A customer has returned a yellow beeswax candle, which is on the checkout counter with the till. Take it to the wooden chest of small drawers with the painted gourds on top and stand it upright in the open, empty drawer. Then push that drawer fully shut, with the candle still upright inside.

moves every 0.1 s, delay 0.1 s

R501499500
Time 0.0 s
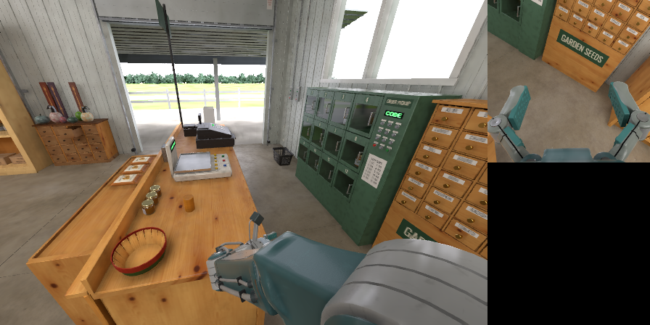C526 R527604336583515553555461426070 E479525

E509504
E533513
E566525
E599538
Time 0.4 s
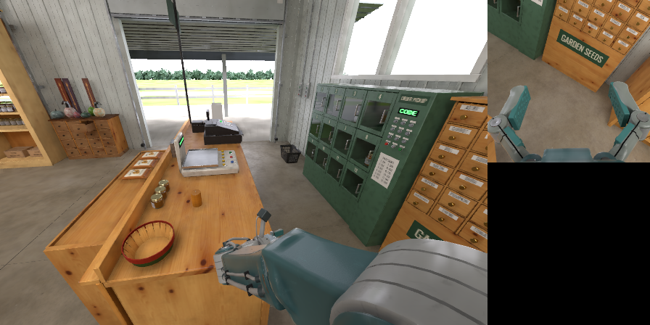C528 R540602332589514543545461420070 E486528

E622547
E630550
E622547
E600538
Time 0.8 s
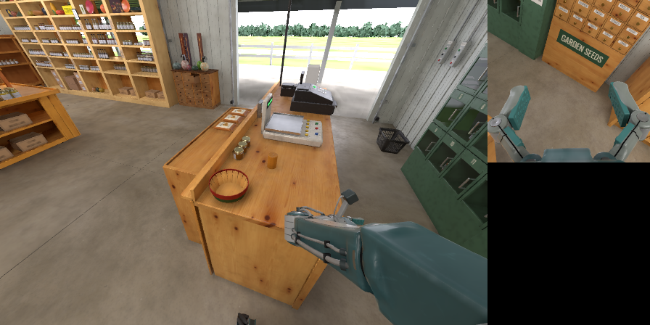C541 R593596291598514486493461408070 E520541

E566525
hold
hold
hold
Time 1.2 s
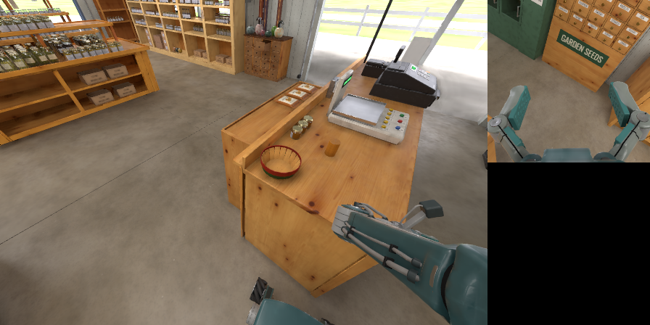C545 R603595274594514470478461411070 E530545

hold
hold
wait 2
B501504498
B503513495
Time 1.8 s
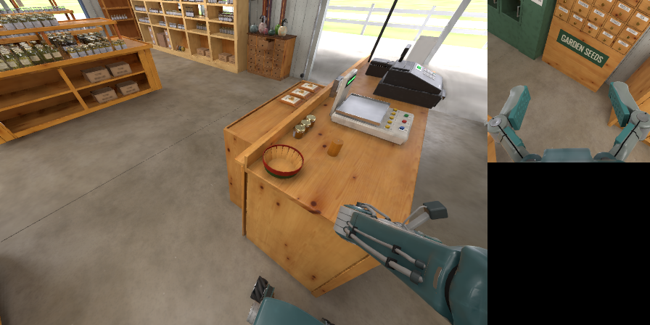C545 R603595274594515470477461411070 E530545

B507526491
B510538487
B513548483
B515555480
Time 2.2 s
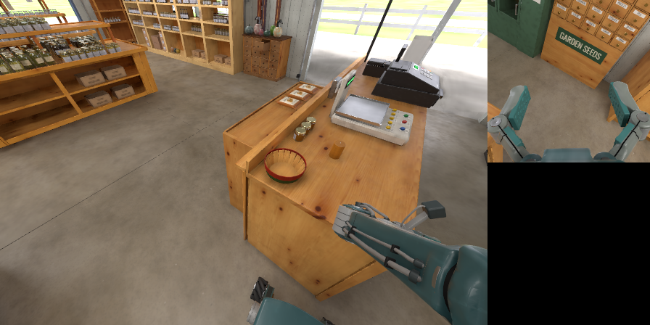C545 R602595275594515470477461411070 E530545

B516559478
B516560477
B516559477
B516556478
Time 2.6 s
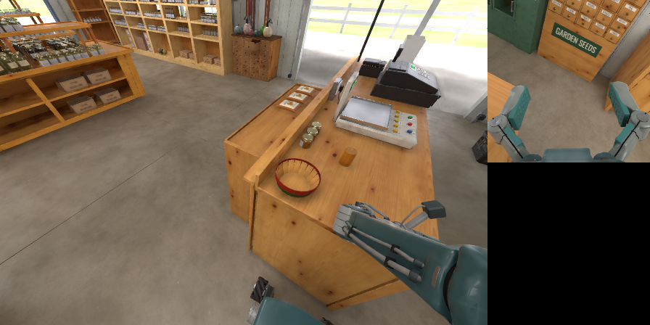C545 R603595274594514470477461411070 E530545

B515551480
B512544483
B509535487
B506524491
